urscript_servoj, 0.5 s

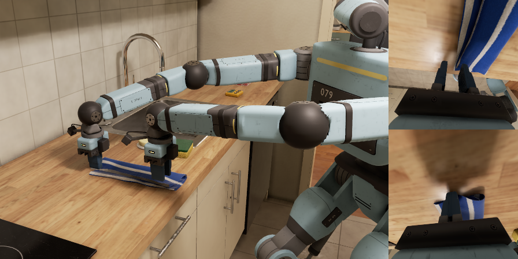R joints 85 19 -99 36 -84 80 63, 834 -299 927, 0 0 -100, -71 -70 0, 0. L joints 91 -3 -102 59 -83 80 15, 677 -89 968, 0 0 -100, -73 -69 0, 27. Torso joints 289. Camera 956 846 1485, -35 -86 -37, -93 37 1
servoj([1.4856, 0.3236, -1.7266, 0.6343, -1.4690, 1.3997, 1.0997]) # right
rq_move(255) # right
servoj([1.5879, -0.0454, -1.7815, 1.0325, -1.4463, 1.4023, 0.2535]) # left
rq_move(183) # left
set_torso([0.289])

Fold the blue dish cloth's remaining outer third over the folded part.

servoj([1.4825, 0.2868, -1.7238, 0.5834, -1.4668, 1.4044, 1.0866]) # right
rq_move(254) # right
